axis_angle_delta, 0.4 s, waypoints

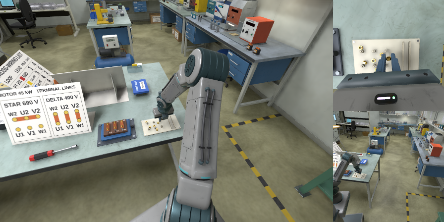R 574 -205 53, 35 -8 -94, -20 -98 1, 14. Base. Camera -6 106 722, 63 -38 -68, -51 -86 0

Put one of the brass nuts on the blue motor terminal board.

position: -2.7 0.2 0.1; rotation: -0.15 -0.98 -0.12 13.8; gripper: 0.0
base: 0.0 0.0 0.0
